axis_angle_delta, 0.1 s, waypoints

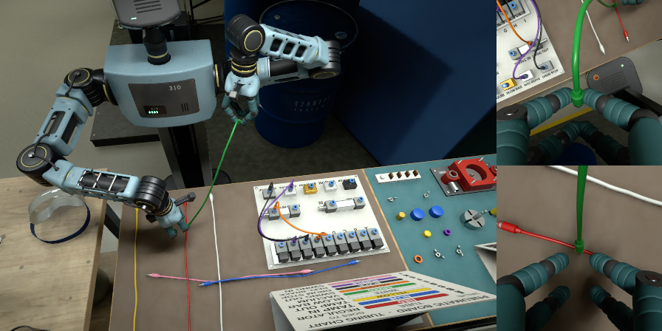R 454 -4 934, -5 14 -99, 95 32 0, 18, tips 19 -17 131, 19 17 131, -19 17 131, -19 -17 131. L 292 215 1209, 14 -7 -99, -42 -91 0, 5, tips 18 9 129, 19 -12 130, -19 -4 130, -19 5 130. Base. Camera 853 131 1786, -56 11 -82, 16 99 3

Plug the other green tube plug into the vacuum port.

right position: -0.1 0.2 -2.4; rotation: 0.06 -0.40 -0.91 0.4; gripper: 1.9; thumb: 0.0 0.0 0.0; index: 0.0 0.0 0.0; middle: 0.0 0.0 0.0; ring: 0.0 -0.1 0.0
left position: 0.0 0.1 0.1; gripper: 0.0; thumb: 0.0 -2.1 -1.2; index: 0.0 3.3 -2.2; middle: 0.0 3.2 -2.3; ring: 0.0 -3.2 -2.3
base: 0.0 -0.1 0.0
